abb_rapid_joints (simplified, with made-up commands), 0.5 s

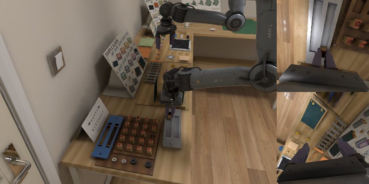R joints -15 4 -1 117 15 -102 32, 340 -272 210, 0 0 -100, 71 71 0, 94. L joints -18 12 -23 94 -11 -72 -51, 262 153 37, 0 0 -100, 100 4 0, 15. Torso joints 771. Base. Camera 238 953 735, 18 -79 -58, -98 -20 -2
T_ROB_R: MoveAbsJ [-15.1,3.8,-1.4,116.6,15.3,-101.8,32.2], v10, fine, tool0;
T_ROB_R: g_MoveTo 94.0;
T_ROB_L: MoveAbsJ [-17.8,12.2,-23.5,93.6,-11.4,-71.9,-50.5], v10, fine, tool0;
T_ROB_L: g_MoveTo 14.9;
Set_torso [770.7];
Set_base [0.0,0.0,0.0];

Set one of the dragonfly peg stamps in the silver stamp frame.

T_ROB_L: MoveAbsJ [-17.6,12.2,-23.8,93.1,-11.2,-71.8,-50.5], v10, fine, tool0;
T_ROB_L: g_MoveTo 29.9;
Set_base [-0.1,0.0,0.0];
